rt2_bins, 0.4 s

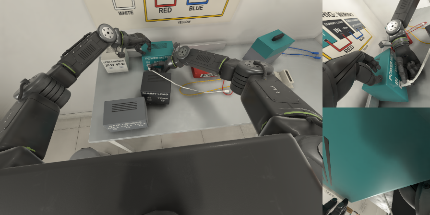R 609 -8 39, 16 99 0, 5 0 -100, 2, tips 9 31 104, 16 46 105, 2 46 104, -8 36 47, -18 35 43. L 643 3 117, 16 -36 -92, -36 85 -39, 14, tips 12 -26 104, 20 -53 105, 5 -53 105, -8 -34 55, -18 -33 50. Base. Head -7 64. Camera 109 -8 560, 43 -5 -90, -12 -99 0

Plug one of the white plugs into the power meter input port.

0 128 128 128 128 128 128 255 128 128 128 128 128 128 128 128 128 128 128 128 128 128 128 128 128 128 128 128 128 141 129 128 128 128 128 128 128 128 128 128 128 128 128 128 128 128 128 128 128 128
